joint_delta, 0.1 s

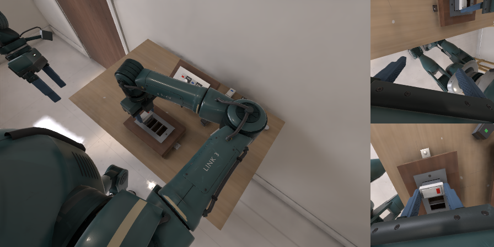R joints 85 21 -92 110 -95 88 15, 369 -21 87, 0 0 -100, 97 -26 0, 49. L joints 84 83 -75 131 -59 82 -170, 290 229 189, -14 -48 -87, -57 -68 47, 110. Torso joints 395. Base. Camera 139 -267 647, 41 16 -90, 40 -92 2

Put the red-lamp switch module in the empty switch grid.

R497499498500497498501490 B500500500
